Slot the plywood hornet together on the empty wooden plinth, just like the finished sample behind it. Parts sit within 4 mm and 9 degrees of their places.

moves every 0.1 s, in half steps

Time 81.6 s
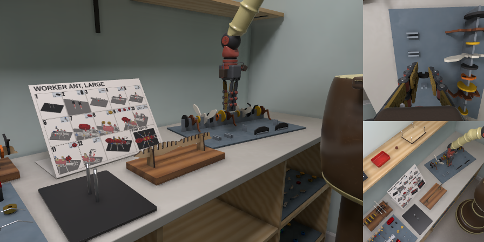C513 R550550536499600501445499583024e600400491

R450502417
R444502420498496502500
R442500420498496502500
R442494420498496502500
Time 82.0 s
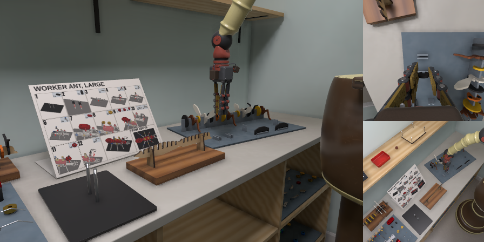C513 R538551520499600500443499582024e593400482

R442492420498496502500
R439492423500496502500
R439494423500496500500
R439496422
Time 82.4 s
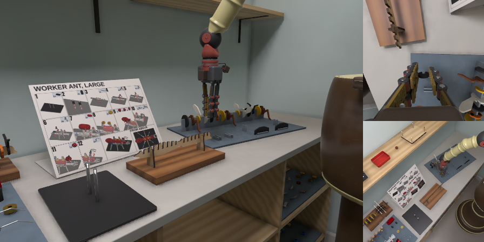C513 R525550504500600501441499580024e586401473

R441498422498496502500
R445500423498496502500
R445496423498496502500
R444492420500496502500
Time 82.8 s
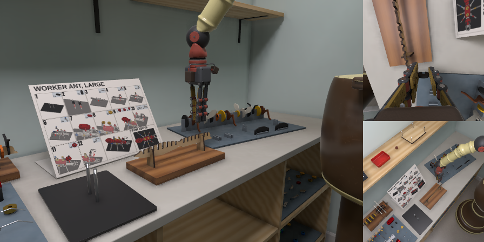C513 R513551488499600500438500579024e580403465

R446494417500496502500
R446496417500496502500
R446498419498496502500
R443498422498496502500
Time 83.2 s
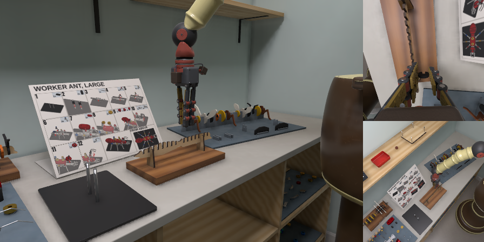C513 R501551471499600500436500577024e574405456

R441496422
R442494418500496500500
R440494418
R440498420500496502500
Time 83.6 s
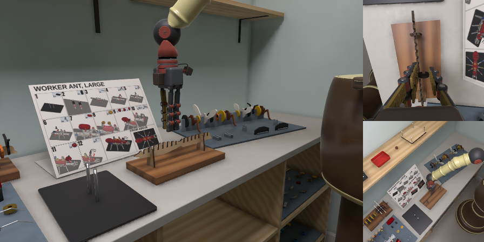C513 R488550454500600500434500575024e567410447

R437500423
R439500425498496502500
R445496435
R457496445500496502500
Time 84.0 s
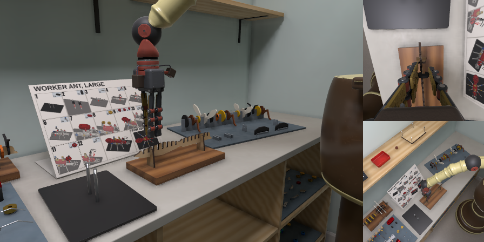C513 R475551440500600500433500574024e560418439

R475500461
R484506475
R493512482
R490514486
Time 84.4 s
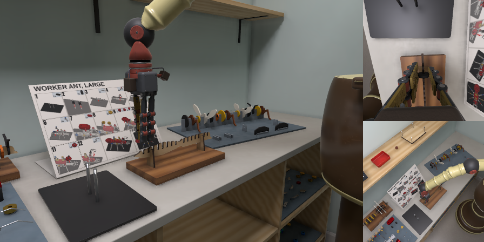C513 R472553435499600500432500573024e558422436

R494516489
R498514491
R499510494
R499508494
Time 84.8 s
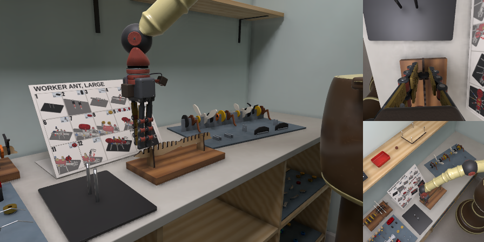C513 R470557433499600500432500573024e556425435

R499504496
R500502498
R502498498
hold
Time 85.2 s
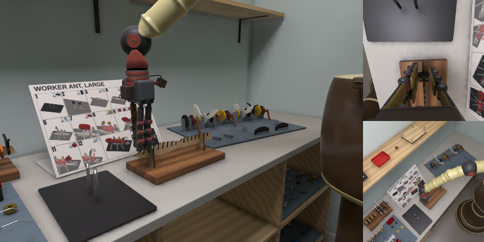C513 R470558433499600500432499573024e556426435

hold
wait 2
R502500498
R504502499
R504502499
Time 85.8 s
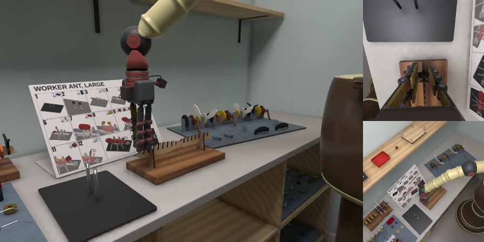C513 R470558432499600500432500573024e555427435

R504500501
hold
R504500501
R502500498
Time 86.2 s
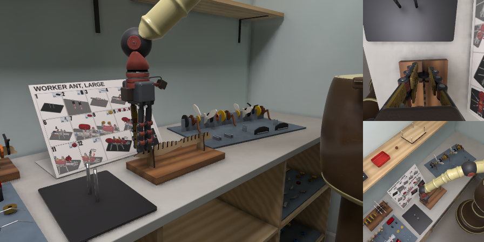C513 R470559433499600500432499573024e555427435

R502502498
R502502498
R502504498
R502502498
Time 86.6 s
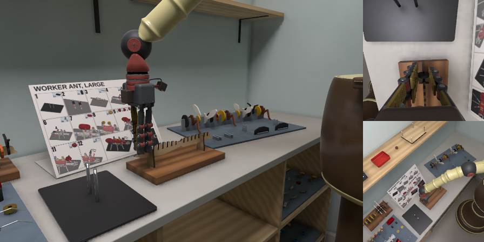C513 R470561433499600500432500573024e555428435

R502502498
R502502498
R504502499
R502502498
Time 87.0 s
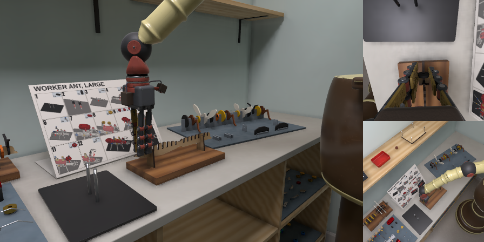C513 R470562432499600500432499573024e555429435

R502504500
R502504500
R504504501
R504502499
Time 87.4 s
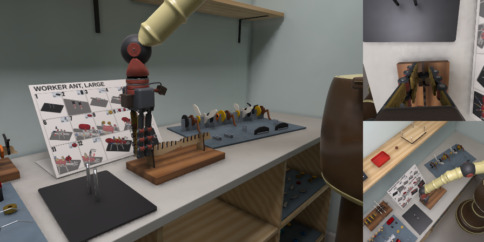C513 R470564433499600500432499573024e554430435

R504502499
R504502499
R504504499
R502504498
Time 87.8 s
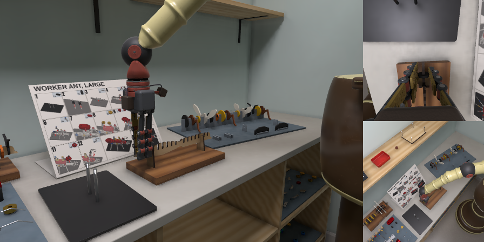C513 R470565433499600500432499573024e554431435

R502504498
R502502500
R504504501
hold
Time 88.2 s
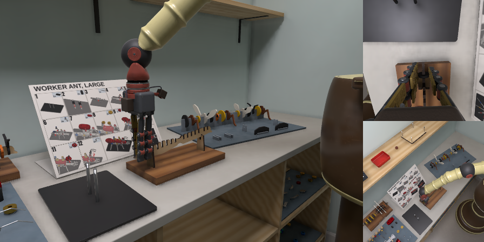C513 R470566433499600500432499573024e553432435

hold
hold
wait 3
R506496499
hold
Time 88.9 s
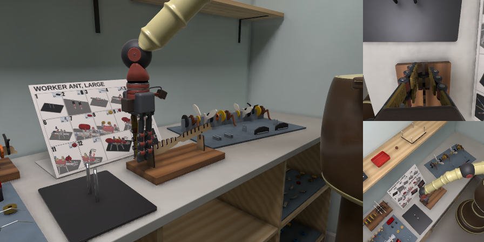C513 R470566433499600500432499573024e554432435

hold
R504494499
hold
hold
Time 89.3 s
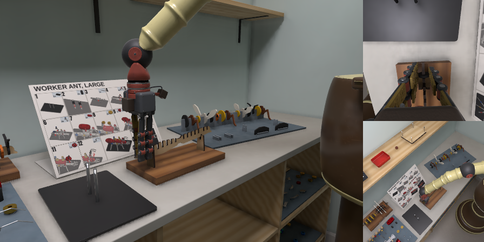C513 R470566433499600500432499573024e554431435

Re502524498
R502496500
R504494501
hold
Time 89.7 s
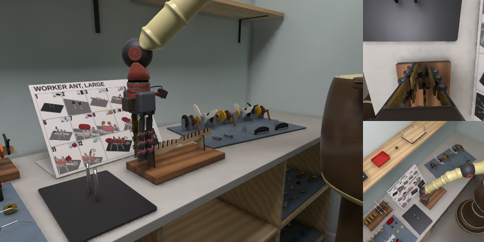C513 R470566433499600500432499573024e554432435

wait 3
R502496498500500500515
R502496498500500500512
hold
hold
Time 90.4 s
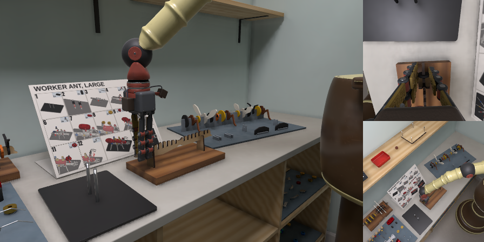C513 R470566433499600500432500573027e554432435

hold
hold
hold
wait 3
R502482498
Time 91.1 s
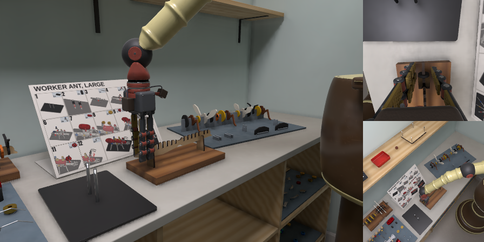C513 R470566433499600500432500573036e554432435

R502466498
R502450498
R508444500
R511438504
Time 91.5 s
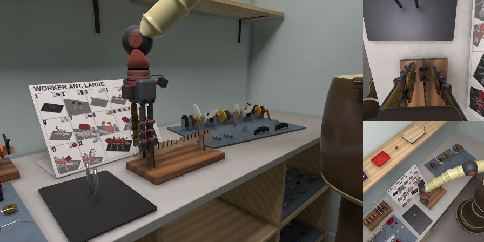C513 R471556433499600500432499573036e556426435

R516438513500500500510
R527448531
R541464550
R557484566
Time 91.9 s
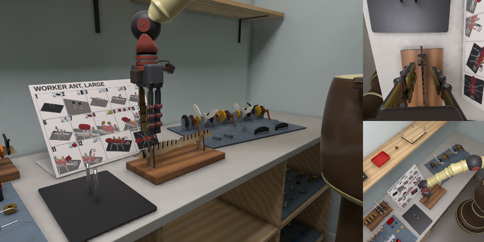C513 R477547441498600500432499573037e562416438

R563496575
R566500580
R564498581
R566498582
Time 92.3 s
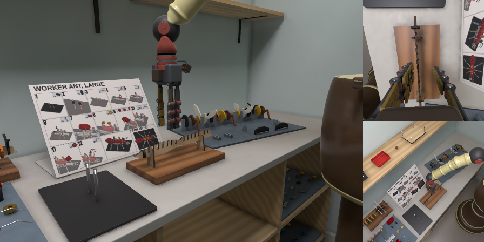C513 R490548457498600499432499573046e568409447

R566496580
R568498580
R570498580
R571498578
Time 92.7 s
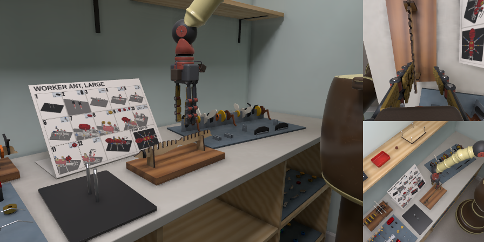C513 R504548474498600499432500573046e575404456

R571498578
R571498578
R568500580
R564498583
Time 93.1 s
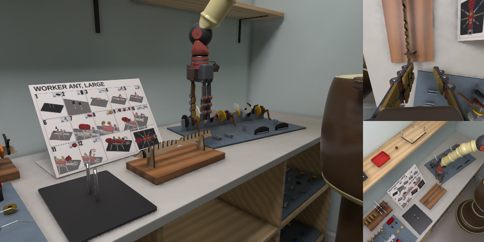C513 R517549491498600499432500573046e582401465

R566502582
R566498580
R569496578
R566496580
